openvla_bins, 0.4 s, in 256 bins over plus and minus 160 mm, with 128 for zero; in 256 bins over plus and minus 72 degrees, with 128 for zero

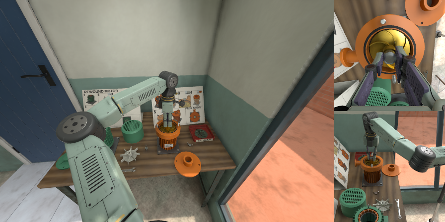R 6 64 634, 0 83 56, -8 56 -82, 22. Base. Camera 599, 0 -83 -56

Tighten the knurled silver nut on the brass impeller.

128 128 128 128 204 179 0 128 128 128
